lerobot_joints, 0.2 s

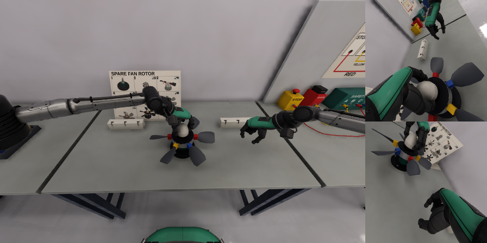R joints 110 78 -124 106 106 -37 -28, 468 -299 102, -1 0 -100, 70 71 -1, 20, tips 15 23 124, 16 71 126, 6 44 74, -10 40 66, -21 39 60. L joints 91 38 -97 101 81 -45 8, 488 0 134, 0 0 -100, -52 85 0, 46, tips 16 -15 124, 24 -76 125, 6 -77 125, -10 -43 56, -22 -41 51. Torso joints 296. Base. Head 0 39. Camera 117 0 537, 73 0 -68, 0 -100 0
{"right_j1.pos": 109.7, "right_j2.pos": 77.8, "right_j3.pos": -123.8, "right_j4.pos": 106.1, "right_j5.pos": 105.6, "right_j6.pos": -37.1, "right_j7.pos": -28.4, "right_grip.pos": 20, "right_thumb_x.pos": 15.1, "right_thumb_y.pos": 22.7, "right_thumb_z.pos": 124.5, "right_index_x.pos": 15.6, "right_index_y.pos": 70.7, "right_index_z.pos": 125.7, "right_middle_x.pos": 6.0, "right_middle_y.pos": 43.8, "right_middle_z.pos": 74.0, "right_ring_x.pos": -9.6, "right_ring_y.pos": 40.1, "right_ring_z.pos": 66.0, "right_little_x.pos": -21.0, "right_little_y.pos": 38.8, "right_little_z.pos": 59.7, "left_j1.pos": 90.7, "left_j2.pos": 37.5, "left_j3.pos": -97.0, "left_j4.pos": 101.4, "left_j5.pos": 80.6, "left_j6.pos": -45.2, "left_j7.pos": 8.1, "left_grip.pos": 48, "left_thumb_x.pos": 15.9, "left_thumb_y.pos": -15.2, "left_thumb_z.pos": 124.2, "left_index_x.pos": 24.1, "left_index_y.pos": -76.3, "left_index_z.pos": 125.4, "left_middle_x.pos": 6.3, "left_middle_y.pos": -76.9, "left_middle_z.pos": 125.1, "left_ring_x.pos": -10.1, "left_ring_y.pos": -43.2, "left_ring_z.pos": 55.9, "left_little_x.pos": -21.9, "left_little_y.pos": -41.4, "left_little_z.pos": 51.2, "t1.pos": 296.4, "forward.pos": 0.0, "left.pos": 0.0, "turn_left.pos": 0.0, "pan.pos": 0.1, "tilt.pos": 39.0}

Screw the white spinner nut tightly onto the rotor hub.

{"right_j1.pos": 109.6, "right_j2.pos": 77.7, "right_j3.pos": -123.8, "right_j4.pos": 105.8, "right_j5.pos": 105.9, "right_j6.pos": -37.1, "right_j7.pos": -28.7, "right_grip.pos": 20, "right_thumb_x.pos": 15.3, "right_thumb_y.pos": 22.4, "right_thumb_z.pos": 123.8, "right_index_x.pos": 15.5, "right_index_y.pos": 70.8, "right_index_z.pos": 125.0, "right_middle_x.pos": 6.0, "right_middle_y.pos": 44.0, "right_middle_z.pos": 73.7, "right_ring_x.pos": -9.6, "right_ring_y.pos": 40.3, "right_ring_z.pos": 65.9, "right_little_x.pos": -20.7, "right_little_y.pos": 38.7, "right_little_z.pos": 59.7, "left_j1.pos": 87.5, "left_j2.pos": 35.4, "left_j3.pos": -92.8, "left_j4.pos": 93.7, "left_j5.pos": 97.6, "left_j6.pos": -48.8, "left_j7.pos": -22.5, "left_grip.pos": 33, "left_thumb_x.pos": 16.6, "left_thumb_y.pos": -33.5, "left_thumb_z.pos": 121.1, "left_index_x.pos": 23.3, "left_index_y.pos": -69.2, "left_index_z.pos": 124.4, "left_middle_x.pos": 6.3, "left_middle_y.pos": -69.6, "left_middle_z.pos": 123.5, "left_ring_x.pos": -10.4, "left_ring_y.pos": -42.7, "left_ring_z.pos": 56.0, "left_little_x.pos": -21.3, "left_little_y.pos": -41.0, "left_little_z.pos": 51.7, "t1.pos": 296.4, "forward.pos": 0.0, "left.pos": 0.1, "turn_left.pos": 0.0, "pan.pos": 0.1, "tilt.pos": 39.0}
